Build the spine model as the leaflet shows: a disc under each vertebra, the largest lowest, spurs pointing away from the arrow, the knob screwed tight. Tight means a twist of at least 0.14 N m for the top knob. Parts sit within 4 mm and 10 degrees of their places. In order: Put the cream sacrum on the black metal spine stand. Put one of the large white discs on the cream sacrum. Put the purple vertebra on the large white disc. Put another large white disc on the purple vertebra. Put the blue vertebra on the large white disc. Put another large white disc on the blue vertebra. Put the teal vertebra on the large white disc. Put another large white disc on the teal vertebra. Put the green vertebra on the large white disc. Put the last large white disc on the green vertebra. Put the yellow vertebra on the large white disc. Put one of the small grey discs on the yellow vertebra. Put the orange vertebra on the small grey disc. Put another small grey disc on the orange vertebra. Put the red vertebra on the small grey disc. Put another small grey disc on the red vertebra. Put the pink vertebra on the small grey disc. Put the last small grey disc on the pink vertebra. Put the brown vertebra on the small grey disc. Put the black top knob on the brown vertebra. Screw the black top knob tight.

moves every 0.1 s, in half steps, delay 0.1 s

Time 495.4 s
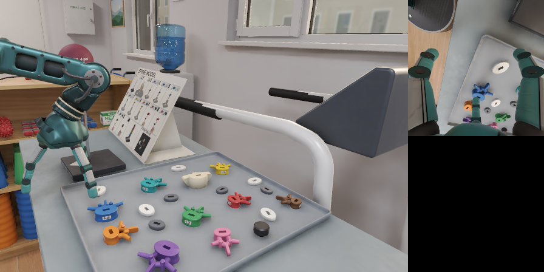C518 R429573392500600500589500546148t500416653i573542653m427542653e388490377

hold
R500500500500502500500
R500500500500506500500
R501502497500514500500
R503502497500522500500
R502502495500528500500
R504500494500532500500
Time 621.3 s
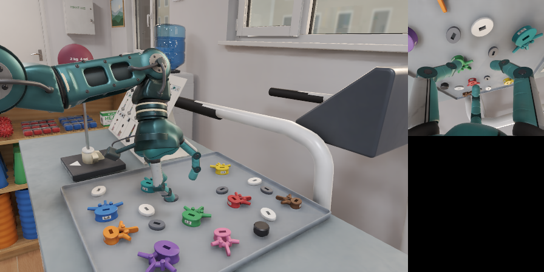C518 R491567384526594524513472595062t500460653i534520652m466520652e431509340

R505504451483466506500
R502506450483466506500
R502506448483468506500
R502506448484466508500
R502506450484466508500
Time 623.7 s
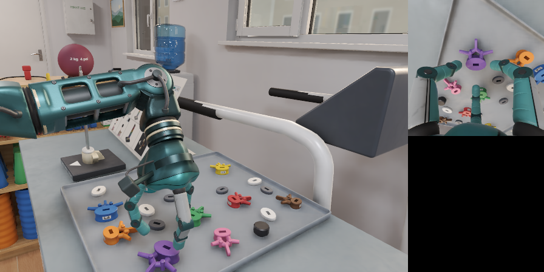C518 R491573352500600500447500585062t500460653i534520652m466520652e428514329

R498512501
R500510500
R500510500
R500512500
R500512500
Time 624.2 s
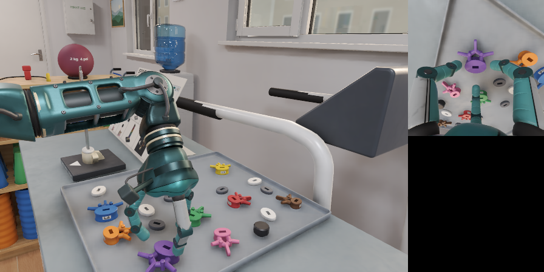C518 R491576352500600499448500585062t500460653i534520652m466520652e428514329

R500512500
R500510500
R501510502
R501512502
R500512500
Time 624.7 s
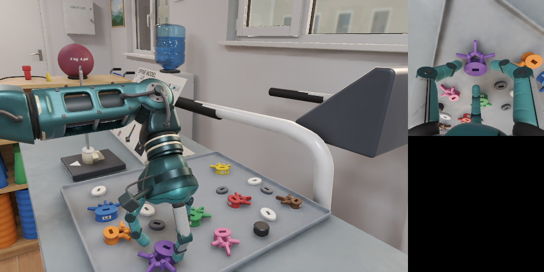C518 R491579352500600500448500585062t500460653i534520652m466520652e428513329

R500512500
R500510500
R502510499
R502508499
hold
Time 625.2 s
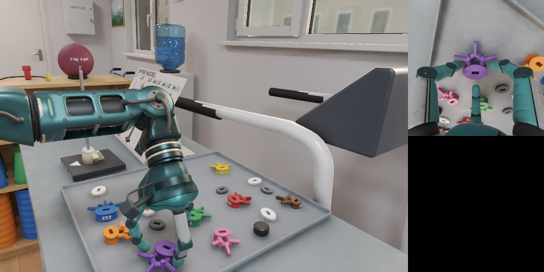C518 R491582352500600500448500585062t500460653i534520652m466520652e429513330

hold
hold
Rt500505500i496498500m504498500
hold
Rt500505500i496498500m504498500
Rt500505500i496498500m504498500
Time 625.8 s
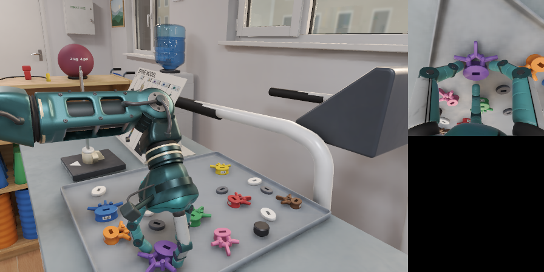C518 R491582352500600500448500585055t500465653i531518652m469518652e429513330

Rt500505500i496498500m504498500
Rt500505500i496498500m504498500
Rt500506500i496498500m504498500
Rt500506500i496498500m504498500
Rt500506500i496498500m504498500
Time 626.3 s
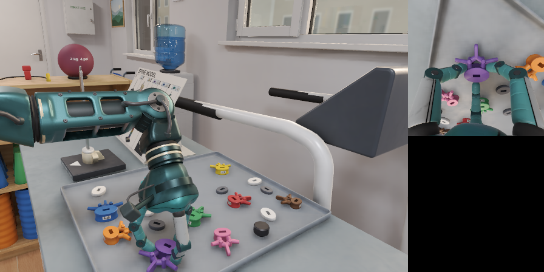C518 R491582352500600500448500585043t500472653i527515652m474515652e429513330

Rt500500499i500500499m504498500
Rt500499499i500500499m504498500
Rm504498500
Rm504498500
Ri501500500m502499500
Rt500504499i495497499m505497498
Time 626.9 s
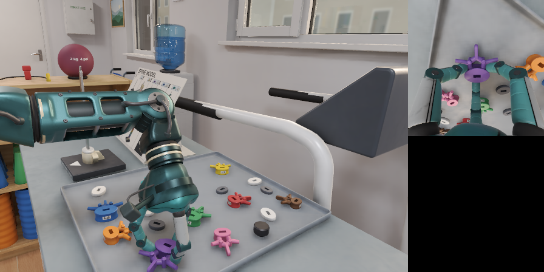C518 R491582352500600500448500585039t500472652i527516652m479512653e429513330

Rt500508498i491495497m509495496
Rt500510497i488493496m512493494
Rt500507498i491495497m509495496
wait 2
R500490500502500499500
R500478504502502499500
R502468516505510496500
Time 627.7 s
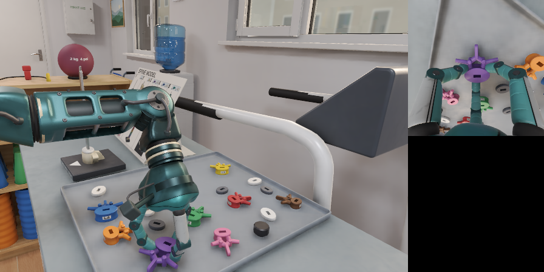C518 R491581352500600500448500586036t500474652i526515652m480511652e429513329

R505464530508518493500
R509468540512524491500
R510476548513530489500
R511482551515532488500
R508482550515532490500
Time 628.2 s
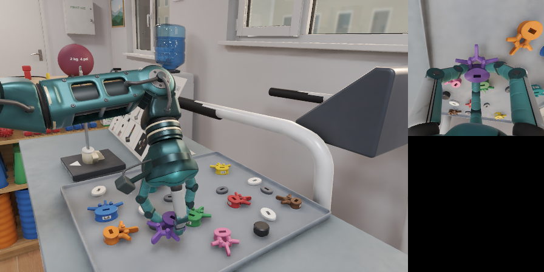C518 R493573362509599508466495594036t500474652i526515652m480511652e430512332

R505480552515532490500
R502480551515532488500
R500480549515532488500
R497482548515532488500
R492482548515532488500
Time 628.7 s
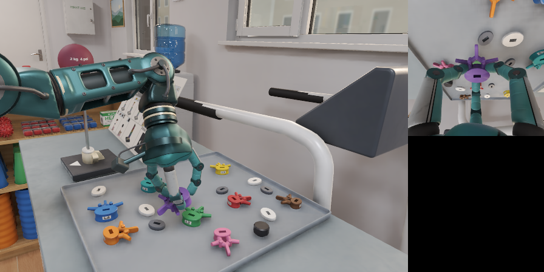C518 R494568375524596517494484599036t500474652i526515652m480511652e431510337

R490484547517532489500
R485484546517532489500
R481486546517532489500
R479486546519530488500
R477488545520530490500
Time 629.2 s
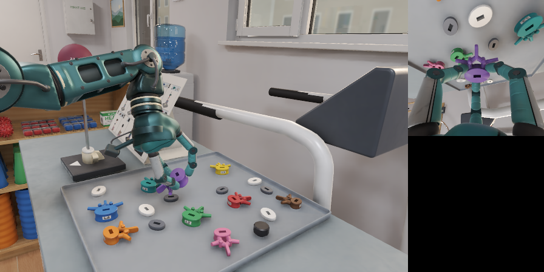C518 R491564388540589521520469593036t500474652i526515652m480511652e429509342

R473488542521530492500
R471486541521530492500
R470486539521530494500
R472486539523530498500i491496497
R474484538523530500500i491496497
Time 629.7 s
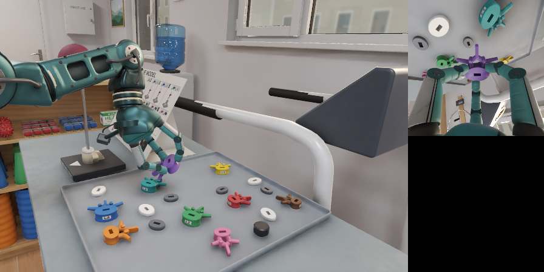C518 R485561398551582524539452579035t500475652i526515652m480512652e425510344

R474482538523530500500i490496497
R476482537522530502500i490496497
R476480537521530505500i490497497m509496496
R479476536522530507500i490497497m510496496
R481474535522530507500i490497497m510496496
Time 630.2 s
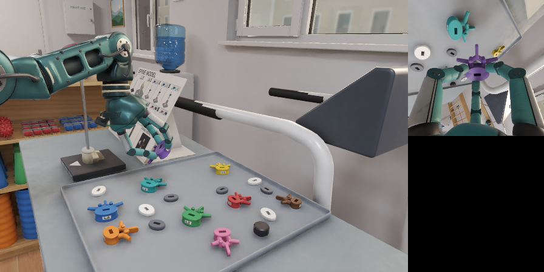C518 R478555409558578525560439551035t500475652i525515652m480512652e423509346

R483472534521530509500i490497497m510496496
R486468535519530512500i490497497m510496496
R488466535518530513500i490497497m510496496
R489464534518530513500i490497497m510496496
R491460531518530513500i490497497m510496496
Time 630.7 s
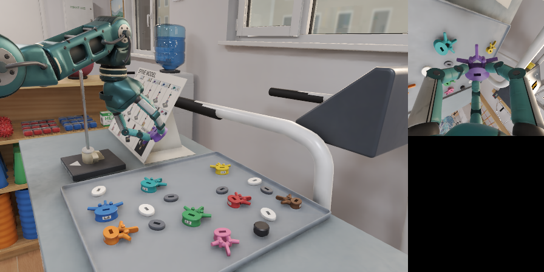C518 R474547418558579522576439520035t500475652i525515652m480512652e424506352

R492456531516530515500i490497497m510496496
R492454531515530516500i490498497m510496496
R494452530515530516500i490498497m510496496
R494450530513530517500i490498497m510496496
R494448528513530517500i490498497m510496496
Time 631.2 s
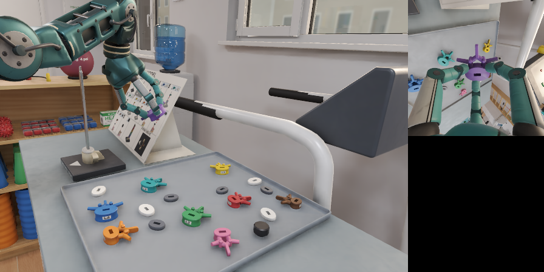C518 R471536426552583518585449489035t500475652i525515652m480512652e427501358

R491446527511530517500i490498497m510496496
R490444523512530519500i490498497m510496496
R488442524510532520500i490498497m510496496
R487442522507532519500i490498497m510496496
R482442520506532517500t500505498i489498497m510496496
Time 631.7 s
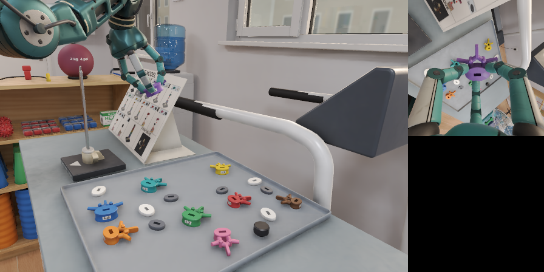C518 R469521433542590512585466460035t500475652i525515652m480512652e431493365

R479444517506532517500i489498497m510496496
R473448514505534518500i489498497m511496496
R471454513505534518500i489498497m511496496
R466458513504534516500i489498497m511496496
R460464513501534515500i489498497m511496496
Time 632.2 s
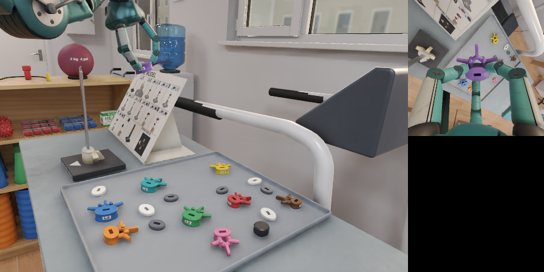C518 R462508437530595505573481434035t500475652i525515652m480512652e433485372

R453472511501534515500i489498497m511496496
R448478509501534515500i489498497m511496496
R442482509501534515500i489498497m511496496
R435488510503534514500i489498497m511496496
R429496510502536512500i488498496m512495495
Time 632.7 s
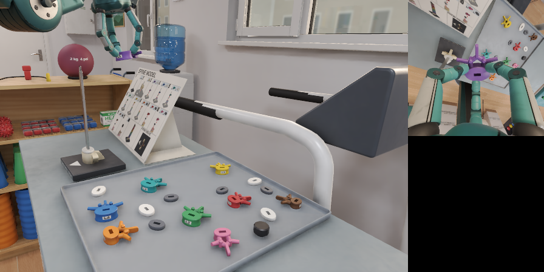C518 R448501440517598499551490414035t500475652i525515652m480512652e428482376

R426502509502536512500t500506497i487498495m513495494
R422506508503534514500t500508497i485497495m514494494
R421510506505534513500i485497495m515494494
R427512506504530511500i485497495m515494494
R438516504504526511500i485497495m515494494
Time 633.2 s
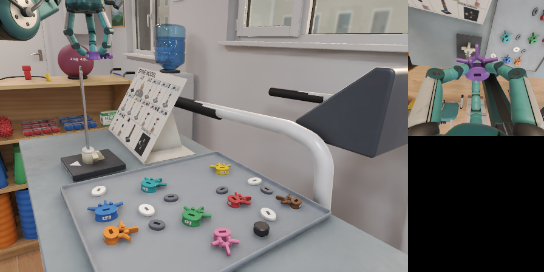C518 R427503442505600499522497402035t500475652i525514652m480512652e418486376

R458518503503518507500t500506498i487498496m513495495
R479518501501510504500t500504498i489499497m510497496
R494512500i489499497m511496496
Ri489499497m512496495
Ri489499497m512496496
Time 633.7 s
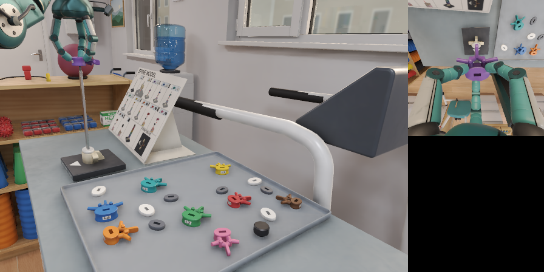C518 R419506443500600500511500401035t500475651i525515652m480512652e413490375

Ri489499497m512496496
Ri489499497m512496496
Ri489499497m512496495
Ri489499497m512496495
Ri489499497m512496495
Ri489499497m512496495
Ri489499497m512496495
Rt500503499i490499497m509498497
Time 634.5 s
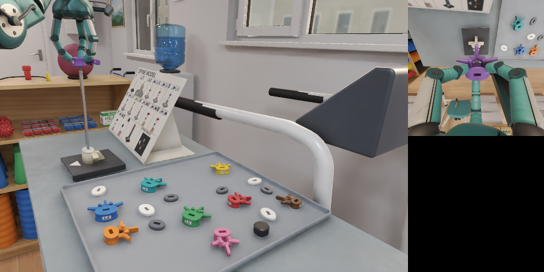C518 R419506443500600500511500401035t500475651i525515652m480512652e413490375

R501500502t500502500i492499498m507499498
Ri494499498m506499498
R501500502t500501500i495499499m506499498
R501502502i495500499m505499498
Ri496500499m505499498
R502504499i496500499m506499498
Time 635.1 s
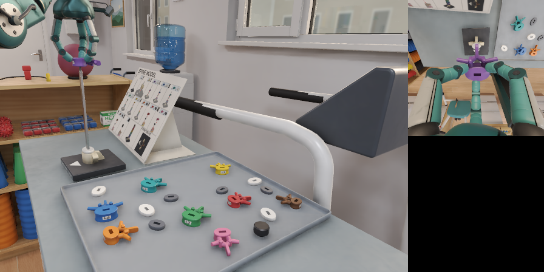C518 R420507443500600500511500401036t500474652i526515652m479512653e413490375

R501504497i496500499m506499498
R499504498i496500499m506499498
R500504500t500501500i496500499m506499498
R500504500i496500499m506499498
R500504500i496500499m506499498
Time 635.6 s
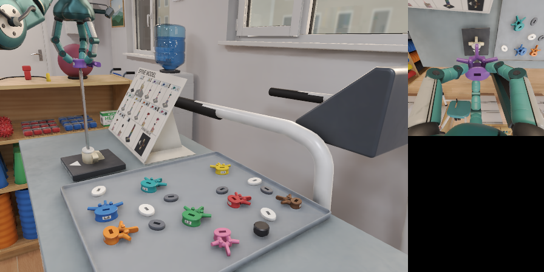C518 R420508443500600500511500401037t500474652i526515652m479512653e413490374

R500504500t500501499i496500499m506499498
R500504500i496500499m506499498
R499504498i496500499m506499498
R499504498i496500499m506499498
R500504500i496500499m505499498
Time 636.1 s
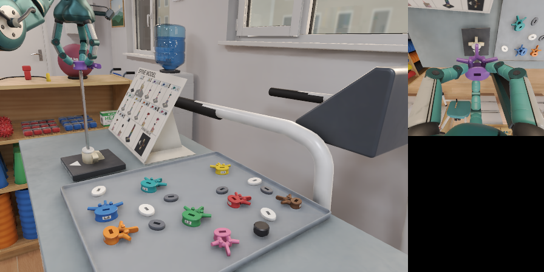C518 R420509443500600500511500401037t500474652i526515652m479512652e413491374

Ri496499499m506499498
Ri496499499m505499498
Ri496499499m505499498
Ri496499499m505499498
Ri496499499m505499498
Ri496499499m506499498
Ri496499499m506499498
Ri496499499m505499499
Ri496499499m505499499
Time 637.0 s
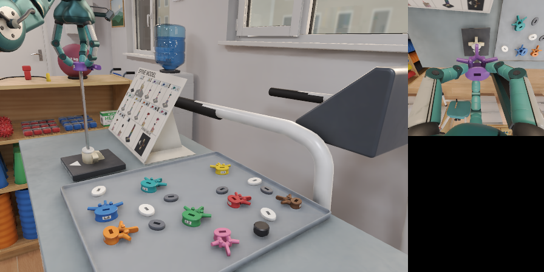C518 R420510443500600500511500401037t500474652i526515652m479512652e413491374

R500502500i496499499m505499499
R500506500i496499499m506499498
R500508500i496499499m506499498
R500508500i496499499m506499498
R500508500i496499499m506499498
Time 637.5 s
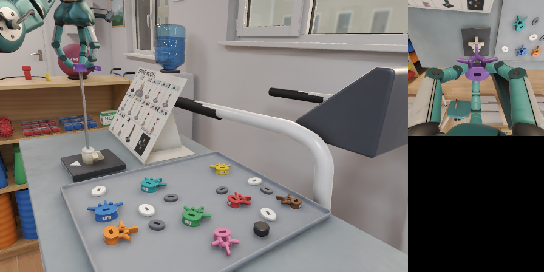C518 R420511443500600500511500401037t500474652i526515652m479512652e412491373

R500508500i496499499m506499498
R500508500i496499499m506499498
R499510498i496499499m505499498
R499510498i496499499m505499498
R500508500i496499499m505499498
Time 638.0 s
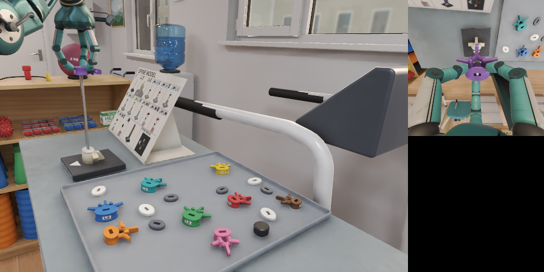C518 R420513443500600500511500401037t500474652i526515652m479512652e412492372

Ri496499499m505499498
Ri496499499m505499498
Ri496499499m505499499
Ri496499499m505499499
R500500500i496499499m505499499
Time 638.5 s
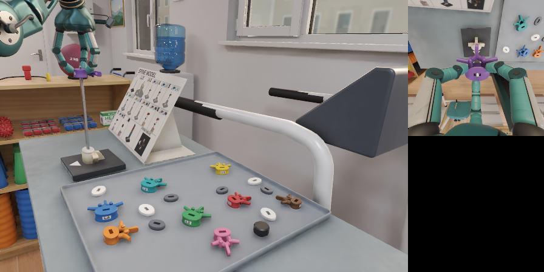C518 R420514443500600500511500401037t500474652i526515652m479512652e412493372

R500504500i496499499m506499498
R500508500i496499499m506499498
R500514500i496499499m506499498
R500520500i496499499m505499498
R500526500i496499499m505499498
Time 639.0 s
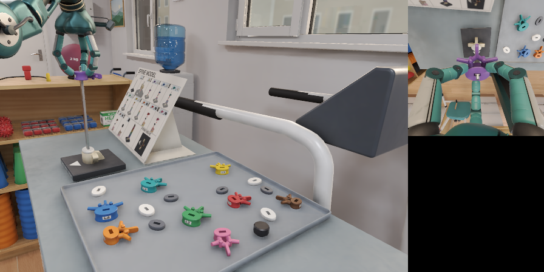C518 R420516443500600500511500401037t500474652i526515652m479512652e412494371

R500526500i496499499m505499498
R499526498i496499499m505499498
R499526498i496499499m505499499
R500526500i496499499m505499499
R500524500i496499499m505499499
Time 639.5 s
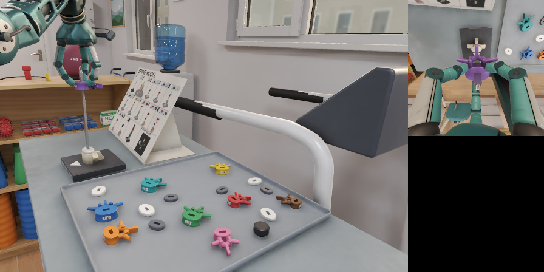C518 R420523443500600500511500401037t500474652i526515652m479512652e412496369

R500524500i496499499m506499498
R500524500i496499499m506499498
R500524500i496499499m505499498
R502524499i496499499m505499498
R500520500i496499499m505499498
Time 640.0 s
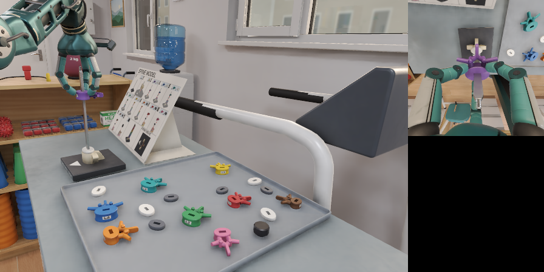C518 R420530443500600500511500401037t500474652i526515652m479512652e411498367

R500512500i496499499m505499498
Ri496499499m505499499
Ri496499499m505499499
Ri496499499m505499499
Ri496499499m505499498
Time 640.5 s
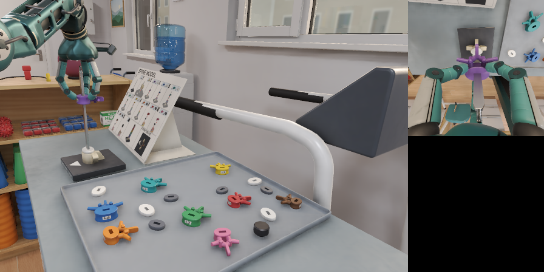C518 R420532443500600500511500401037t500474652i526515652m479512653e411499366

Ri496499499m505499498
Rt500493503i503503502m497503502
Rt500474506i515510503m479513505
Rt500454503i534520503m466520504
Rt500455499i538522500m461523500
